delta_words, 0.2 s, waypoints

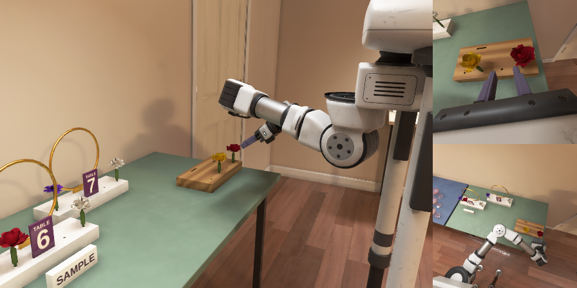R 125 382 1365, -75 61 25, 31 0 95, 32. Base. Camera 1342, 1 27 96, 100 -2 0

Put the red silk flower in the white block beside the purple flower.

R right 14 down 24 away 33 cw 2 B500500500
